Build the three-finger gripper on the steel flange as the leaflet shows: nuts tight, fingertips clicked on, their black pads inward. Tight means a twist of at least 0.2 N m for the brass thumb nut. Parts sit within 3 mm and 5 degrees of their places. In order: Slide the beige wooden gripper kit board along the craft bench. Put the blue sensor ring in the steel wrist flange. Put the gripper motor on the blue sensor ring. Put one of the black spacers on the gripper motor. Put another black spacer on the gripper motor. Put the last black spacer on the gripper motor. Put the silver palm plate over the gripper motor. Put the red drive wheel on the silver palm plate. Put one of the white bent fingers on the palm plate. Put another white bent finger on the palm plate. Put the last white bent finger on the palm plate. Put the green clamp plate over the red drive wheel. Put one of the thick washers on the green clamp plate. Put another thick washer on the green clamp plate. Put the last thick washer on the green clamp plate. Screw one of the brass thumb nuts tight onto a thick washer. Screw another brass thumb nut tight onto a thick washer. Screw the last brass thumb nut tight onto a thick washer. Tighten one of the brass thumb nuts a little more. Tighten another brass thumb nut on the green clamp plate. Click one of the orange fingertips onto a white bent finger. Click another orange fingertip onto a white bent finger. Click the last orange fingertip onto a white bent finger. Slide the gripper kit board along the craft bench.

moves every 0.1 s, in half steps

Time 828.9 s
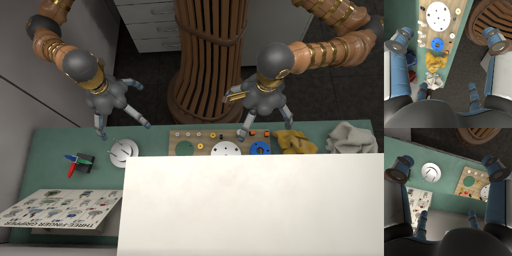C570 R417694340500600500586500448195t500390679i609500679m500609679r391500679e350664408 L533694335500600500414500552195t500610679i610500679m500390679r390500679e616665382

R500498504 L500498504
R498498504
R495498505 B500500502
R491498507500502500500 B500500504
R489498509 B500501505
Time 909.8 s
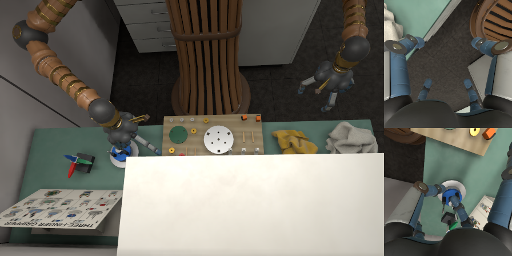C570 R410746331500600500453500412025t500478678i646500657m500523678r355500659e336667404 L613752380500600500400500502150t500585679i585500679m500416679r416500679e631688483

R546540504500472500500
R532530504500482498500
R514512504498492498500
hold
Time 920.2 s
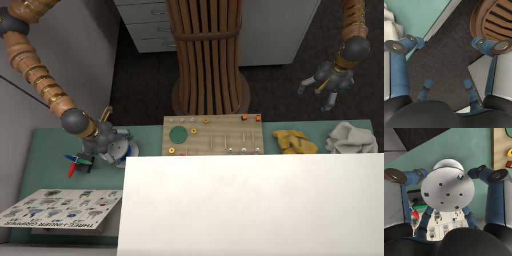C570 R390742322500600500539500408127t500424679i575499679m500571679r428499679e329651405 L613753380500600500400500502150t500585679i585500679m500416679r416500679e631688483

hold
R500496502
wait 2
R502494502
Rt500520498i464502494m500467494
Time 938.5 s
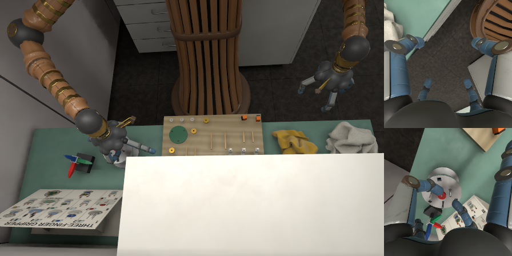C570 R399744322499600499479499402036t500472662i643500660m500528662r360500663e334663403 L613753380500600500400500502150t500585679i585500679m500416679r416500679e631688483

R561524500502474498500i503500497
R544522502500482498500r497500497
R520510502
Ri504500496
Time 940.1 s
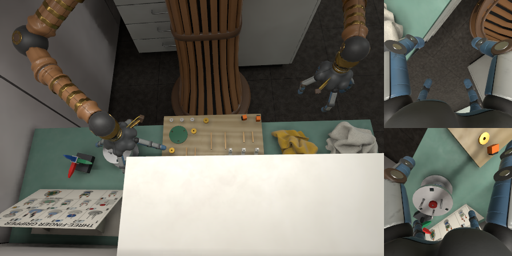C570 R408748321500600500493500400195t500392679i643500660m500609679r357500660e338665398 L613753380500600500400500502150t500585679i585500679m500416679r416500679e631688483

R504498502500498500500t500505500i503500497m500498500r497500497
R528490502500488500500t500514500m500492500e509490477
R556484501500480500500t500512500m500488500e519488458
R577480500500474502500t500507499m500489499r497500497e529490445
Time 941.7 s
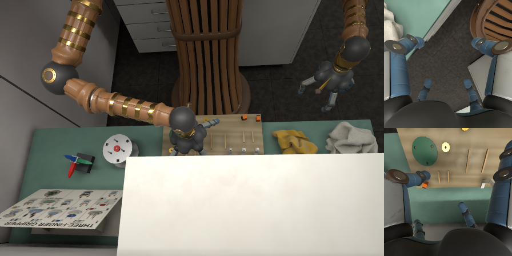C570 R476741319500600500570500429102t500433679i642500661m500554679r358500661e377660356 L613753380500600500400500502150t500585679i585500679m500416679r416500679e631688483

R587498501500468500500t500512500m500488500e578490457
R587498499500470498500t500512500m500488500e579492462
R587498499498470498500t500512500m500488500e577494467
R587500499498468500500t500512500m500488500e582494470
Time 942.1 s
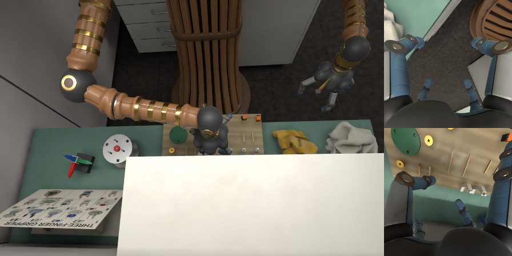C570 R496741319499600500585501448071t500449679i642500661m500540679r358500661e394658347 L613753380500600500400500502150t500585679i585500679m500416679r416500679e631688483

R587500501498468500500t500512500m500488500e584494474
R587502501498470498500t500512500m500488500e583494478
R587504501500470498500t500512500m500487500e585494482
R587506499500468498500t500512500m500494500e591496485
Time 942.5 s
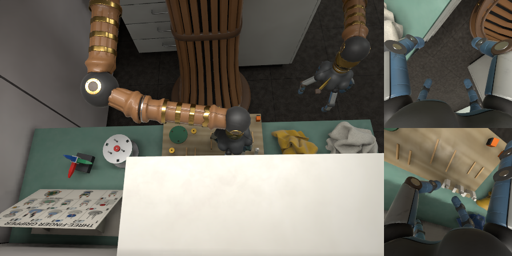C570 R516742318499600501595501470041t500465679i642500661m500525680r358500661e413657342 L613753380500600500400500502150t500585679i585500679m500416679r416500679e631688483

R587508499498468498500t500512500m500495499e590494489
R587510501498468498500t500507500
R583510500498470500500t500502498i502500498m500492497r498500498
R566508500498476500500t500502500i504500497m500499500r496500496
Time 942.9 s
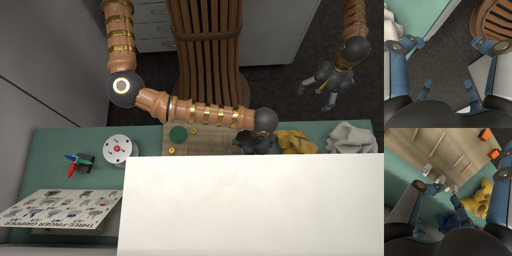C570 R533745318499600501600501491028t500474678i642500661m500521678r358500661e433656341 L613753380500600500400500502150t500585679i585500679m500416679r416500679e631688483

R550506500498482498500t500501500m499500500r496500496
R524502501498490498500t500504499i502500498m500497498r498500498
R504500502t500502500i502500498m500501501r495500496
Rt500501500i501500499m500500501
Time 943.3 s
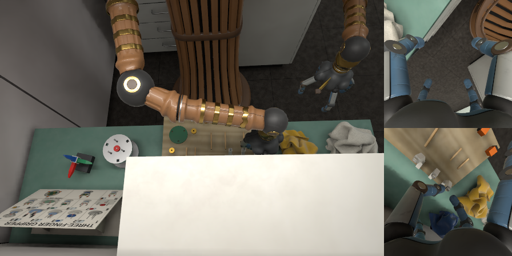C570 R540746318499600500600501500024t500477678i645500658m500520678r358500661e440656341 L613753380500600500400500502150t500585679i585500679m500416679r416500679e631688483

Rt500502499i497500503m500496499r497500498
R500502502t500502500i501500500m500501500r497500497
R500516502t500501500i500501500m500498499
R500532504498500498500t500500501i501500499m500504501e507512505
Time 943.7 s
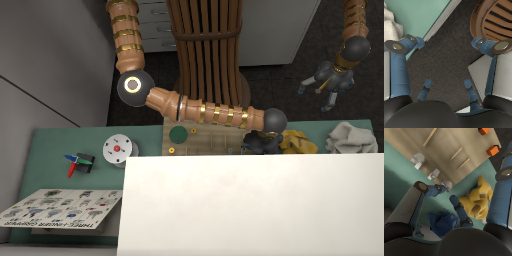C570 R540748318500600500600500500021t500478678i644500659m500519678r355500658e441657342 L613753380500600500400500502150t500585679i585500679m500416679r416500679e631688483

R500536504i502500498
R498530502
R498526502
R498522504
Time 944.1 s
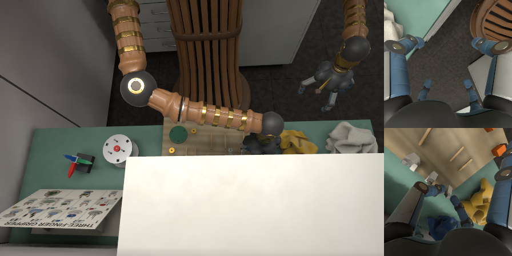C570 R541755318500600500600500500024t500478679i644500659m500522679r354500658e441660343 L613753380500600500400500502150t500585679i585500679m500416679r416500679e631688483

R498512504
hold
R498498500
Rt500504500i502500498m500496500
hold
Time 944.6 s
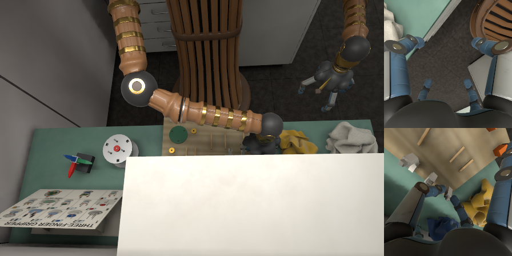C570 R541757318501600499600499500020t500480679i644500660m500520679r354500658e442661344 L613753380500600500400500502150t500585679i585500679m500416679r416500679e631688483

Rt500505500m500495500
Rt500505500m500495500
Rt500505500m500495500
Rt500505500m500495500
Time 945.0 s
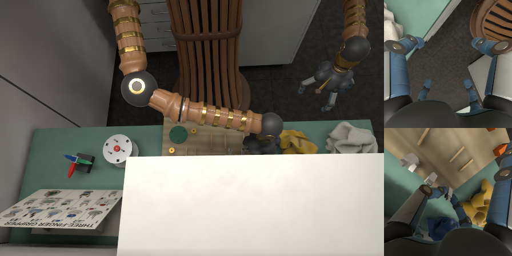C570 R541757318501600499600499500011t500485679i643500660m500516680r354500658e442661344 L613753380500600500400500502150t500585679i585500679m500416679r416500679e631688483

Rt500502498i502500498m500495497
Rt500507495i499500500m500487492r506500505
Rt500513491i495500504m500481487r508500506
Rt500514492i493500505m500481488r508500506
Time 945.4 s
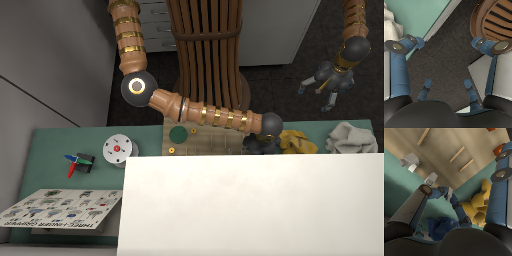C570 R541757318501600499600499500008t500486678i637500666m500514678r361500663e442661344 L613753380500600500400500502150t500585679i585500679m500416679r416500679e631688483

R498490504i494500504r508500506
R498480504i496500502r508500505
R498468502r508500505
R498460502i502500498r508500505
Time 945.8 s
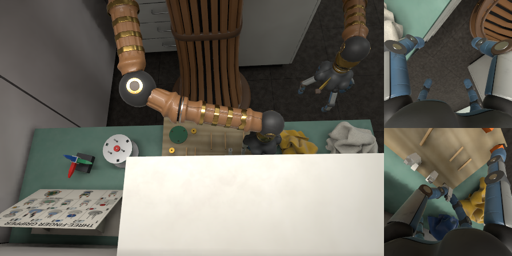C570 R541752318501600499600499500008t500486678i625500673m500514678r370500669e441660343 L613753380500600500400500502150t500585679i585500679m500416679r416500679e631688483

R498466502r507500504e503480492
R498482502r507500504
Ri505500497r507500504
hold
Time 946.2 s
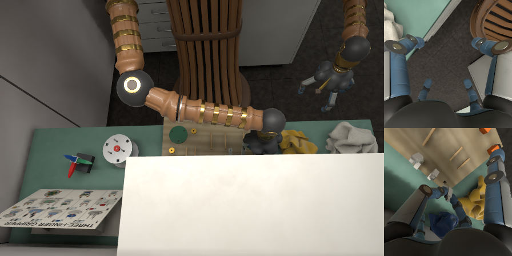C570 R540749318501600499600499500008t500486678i625500674m500514678r379500674e440657342 L613753380500600500400500502150t500585679i585500679m500416679r416500679e631688483

Rr506500503
hold
Rr504500502
R498498504
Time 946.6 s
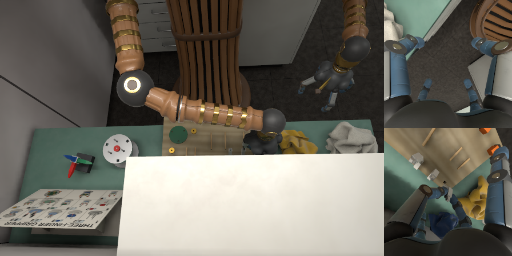C570 R540749318501600499600499500008t500486678i628500671m500514678r384500676e440657342 L613753380500600500400500502150t500585679i585500679m500416679r416500679e631688483

hold
hold
hold
R492468503500506500500
R481438504500512500500
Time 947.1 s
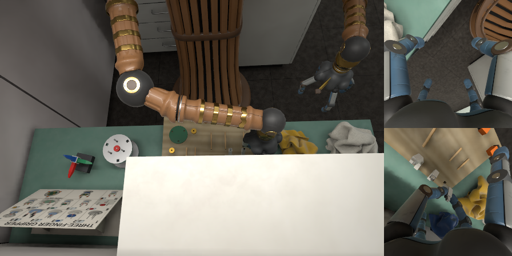C570 R540746318501600499600499498008t500486678i629500671m500514678r385500677e439656341 L613753380500600500400500502150t500585679i585500679m500416679r416500679e631688483

R463420505500516500500e461468487
R447418507502518500500e447464487
R426432509502520500500e431472491
R410452511502520500500e418484498
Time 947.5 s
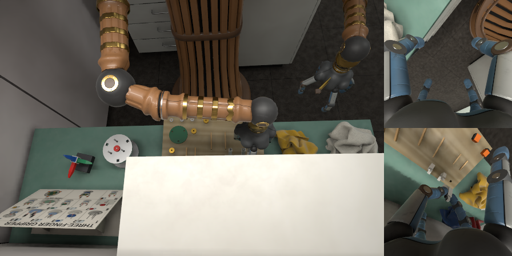C570 R529730319501600499599499484008t500486678i629500671m500514678r385500677e426649339 L613753380500600500400500502150t500585679i585500679m500416679r416500679e631688483

R402472512502520500500e408498507
R396486513502518502500e408502513
R394498513502518502500e407504519
R396500513502518500500e408504523
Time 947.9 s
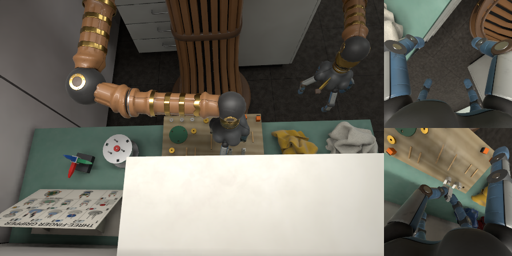C570 R507726321501600499596499471008t500486678i629500671m500514678r385500677e404649342 L613753380500600500400500502150t500585679i585500679m500416679r416500679e631688483

R395500515502518500500e408506529
R393500515502516502500e409504533
R394500513502516502500e411502537
R394500513502518500500e412502543
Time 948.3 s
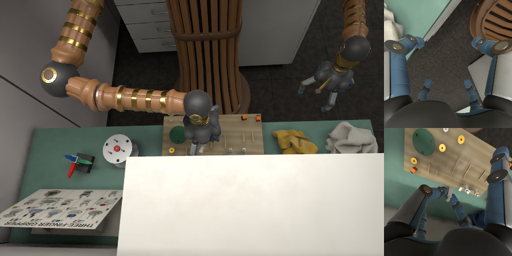C570 R484726324501600499591499458008t500486678i629500671m500514678r385500677e382650349 L613753380500600500400500502150t500585679i585500679m500416679r416500679e631688483

R394500513502518500500e413500548
R396500513502516502500e417498550
R396502513502516502500e421500555
R396504513502516502500e420498560
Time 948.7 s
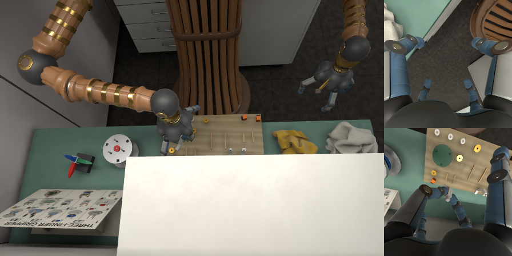C570 R461727327501600499585499447008t500486678i629500671m500514678r385500677e362650362 L613753380500600500400500502150t500585679i585500679m500416679r416500679e631688483

R396504513502516500500e426494563
R396504513502518500500
R396506513500518502500
R397508515500516502500
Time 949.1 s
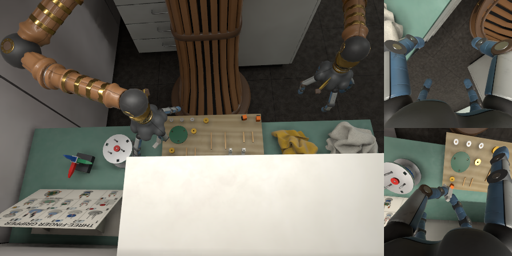C570 R438728329501600500577499436008t500486678i629500671m500514678r385500677e346650378 L613753380500600500400500502150t500585679i585500679m500416679r416500679e631688483

R398506513502516500500e442492573
R398506513502518500500e446488574
R400508514500516502500e453490573
R406508512500516502500e461494568
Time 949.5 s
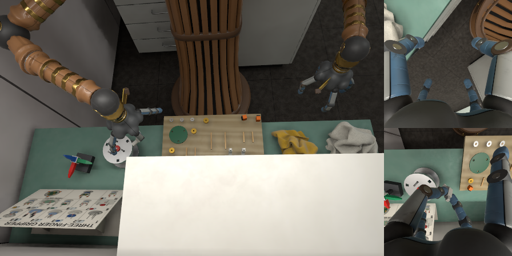C570 R416730332501600500568500427008t500486678i629500671m500514678r385500677e333648395 L613753380500600500400500502150t500585679i585500679m500416679r416500679e631688483

R426508509500512502500e473496551
R451510508500508500500e483500536
R475508505
R494502503500502502500
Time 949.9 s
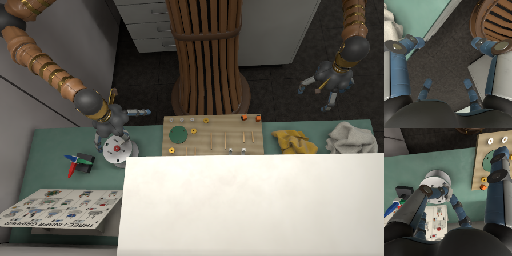C570 R404732333501600500563499422008t500486678i629500671m500514678r385500677e328648405 L613752380500600500400500502150t500585679i585500679m500416679r416500679e631688483

hold
hold
hold
Rt500514492m500482490
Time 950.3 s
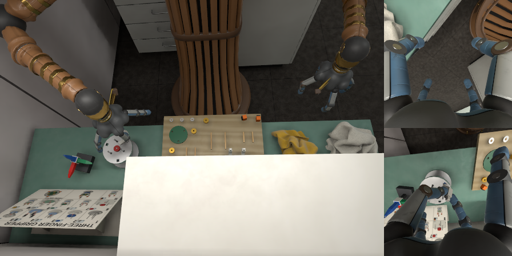C570 R404732333500600500563500422008t500486678i629500671m500514678r385500677e329648404 L613753380500600500400500502150t500585679i585500679m500416679r416500679e631688483

R498502502
R498508500500498500500
R500510500
R502508500
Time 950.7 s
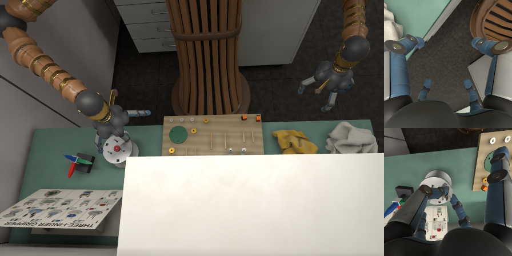C570 R404734333500600500563500423008t500487678i629500671m500515679r385500677e329649404 L613753380500600500400500502150t500585679i585500679m500416679r416500679e631688483

R500506502
R500506502
R500508502
R500514502
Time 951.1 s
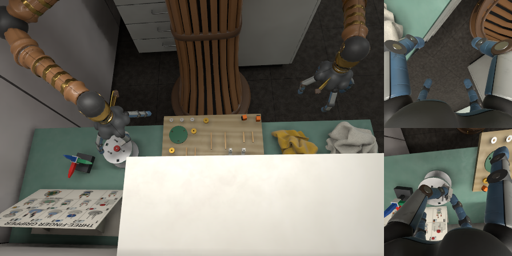C570 R404736333500600500563500423008t500487678i629500671m500514679r385500677e329650404 L613753380500600500400500502150t500585679i585500679m500416679r416500679e631688483

R500512502
hold
hold
hold
Rt500507496m500490495
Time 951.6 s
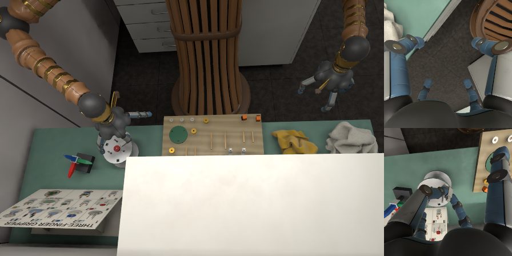C570 R404737333500600500563500423008t500487678i629500671m500514679r385500677e329651404 L613753380500600500400500502150t500585679i585500679m500416679r416500679e631688483

Rt500499500m500499500
Rm500501500
Rt500499500m500502500
Rt500499499m500502499
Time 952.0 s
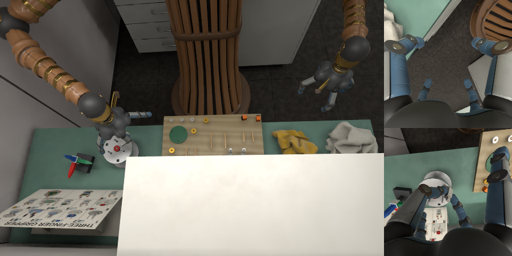C570 R404737333500600500563500423012t500485679i629500671m500516679r385500677e329651404 L613753380500600500400500502150t500585679i585500679m500416679r416500679e631688483

Rt500498499m500503499
Rt500494500i507500495m500506500r487500494
Rr483500491
Ri513500490m500503501r480500488
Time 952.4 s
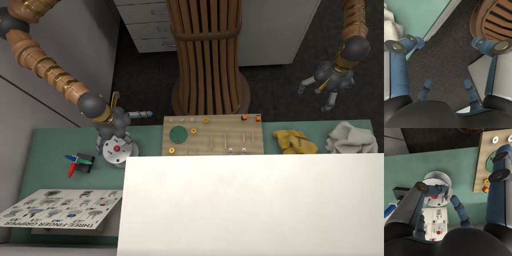C570 R404737333500600500563500423023t500479678i633500668m500522679r371500670e329651404 L613753380500600500400500502150t500585679i585500679m500416679r416500679e631688483

Ri510500492r484500489
R500486502i509500493r487500490
R500460502i506500495
R506442503500496500500i504500496r496500496
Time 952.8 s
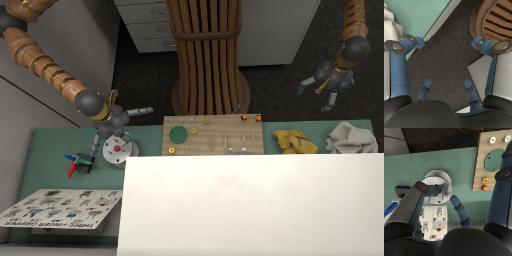C570 R404733333500600500563500423024t500478678i643500660m500522679r356500660e329649404 L613753380500600500400500502150t500585679i585500679m500416679r416500679e631688483

R518440500500490500500r498500498e501464478
R543454495500484500500
R576472491500478500500r499500499
R600488488502478500500
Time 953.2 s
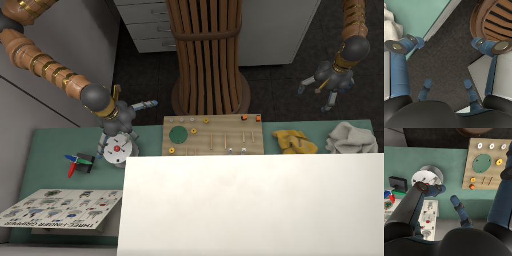C570 R416723331500600500574500432024t500478678i646500658m500522679r355500658e332644396 L613752380500600500400500502150t500585679i585500679m500416679r416500679e631688483

R606494487502482500500e556504410
R606498487500482500500e559500413
R604498489498478500500
R604498489498478498500
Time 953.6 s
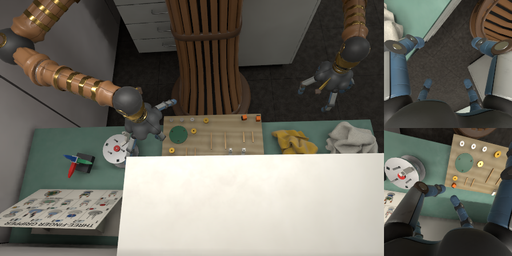C570 R440723328500600500583501444024t500478678i646500658m500522679r354500658e345645376 L613753380500600500400500502150t500585679i585500679m500416679r416500679e631688483

R604498489500478498500
R604502489500476498500e580504427
R604508487498476500500e581502432
R602514489498478500500e586510438
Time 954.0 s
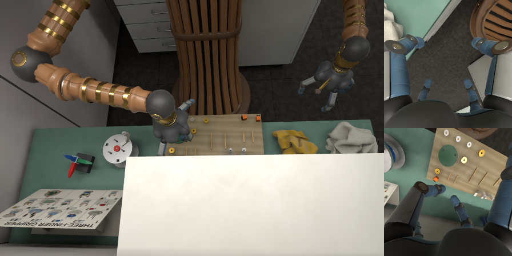C570 R464724325499600500592501460024t500478678i646500657m500522679r354500657e363646360 L613753380500600500400500502150t500585679i585500679m500416679r416500679e631688483

R600522490498478498500e587514446
R596530490498476498500e586516454
R594536490498476498500e592520459
R594542490498478498500e591522465
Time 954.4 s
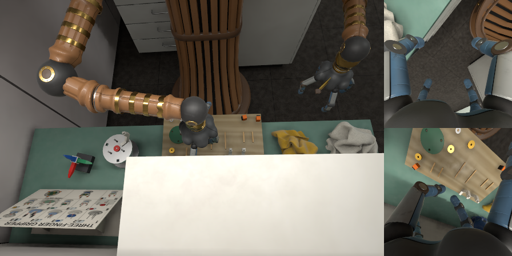C570 R483730322500600501597501475024t500478678i646500657m500522679r354500657e383649349 L613753380500600500400500502150t500585679i585500679m500416679r416500679e631688483

R592546489498478498500e595522470
R588546489498478498500
R586546489498478498500
R576540491498480498500
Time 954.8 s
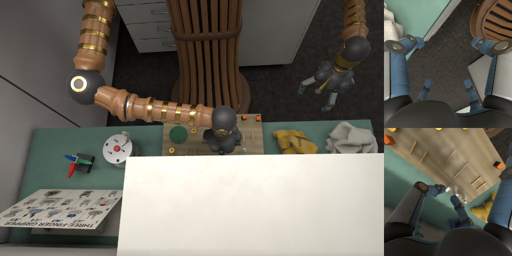C570 R504741319499600501600501492024t500478678i646500657m500522679r354500657e404654343 L613753380500600500400500502150t500585679i585500679m500416679r416500679e631688483

R559530495498486498500
R535518496496492498500e543504493
R512506500
hold
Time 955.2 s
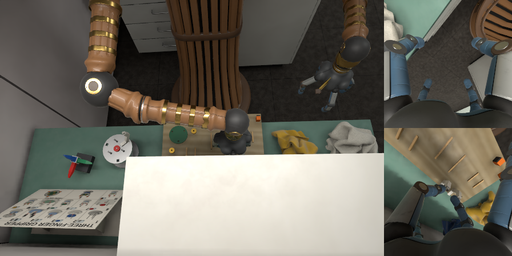C570 R513746318500600500600500499024t500478678i646500657m500522679r354500657e413656342 L613753380500600500400500502150t500585679i585500679m500416679r416500679e631688483

hold
R496498501500500500500
hold
R500508500
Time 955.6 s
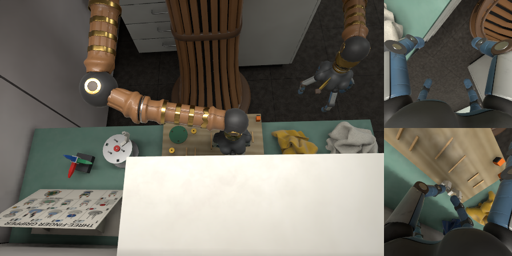C570 R513746318500600500600500499024t500478678i646500657m500522679r354500657e413656342 L613753380500600500400500502150t500585679i585500679m500416679r416500679e631688483

R500526500
R498536502
R496534501
R498530502
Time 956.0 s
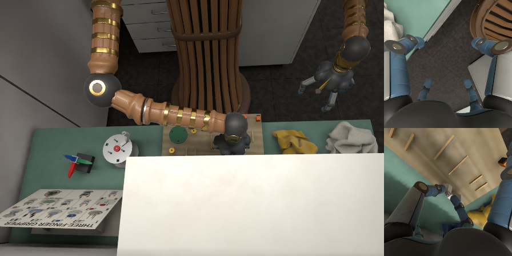C570 R513753318500600500600500499024t500478678i646500657m500522679r354500657e414660343 L613753380500600500400500502150t500585679i585500679m500416679r416500679e631688483

R498524502
R498516504
R498506504
hold
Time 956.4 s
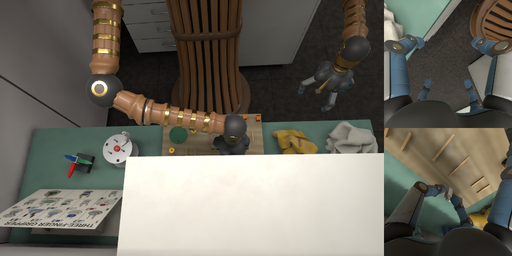C570 R513756318500600500600500499023t500478678i646500657m500521679r354500657e414662344 L613753380500600500400500502150t500585679i585500679m500416679r416500679e631688483

R500500502
Rt500504500m500495500
hold
Rt500504500m500495500
Rt500504501m500495500
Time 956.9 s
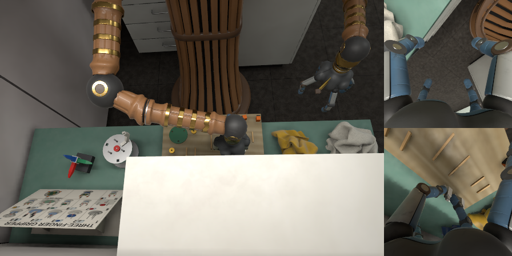C570 R513757318500600500600500499015t500482678i646500657m500516679r354500657e414662344 L613753380500600500400500502150t500585679i585500679m500416679r416500679e631688483

Rt500504500m500495500
Rm500499500
R498492502t500505497i498500502m500492495r502500502
R498480502t500510494i494500505m500484490r506500505
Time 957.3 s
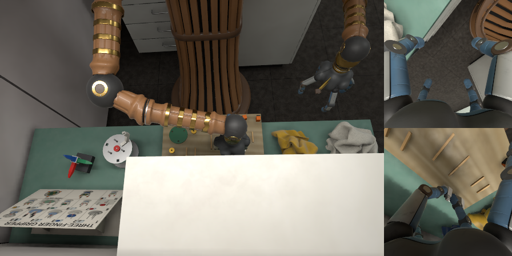C570 R513757318500600500600500499011t500484679i646500658m500515680r354500658e414662344 L613753380500600500400500502150t500585679i585500679m500416679r416500679e631688483

R498468502t500513491i492500506m500479486r508500506e501478492
R498460502t500513492i492500506m500480487r508500506
R498466502i492500506m500480488r508500506
R498482502i492500505r508500505
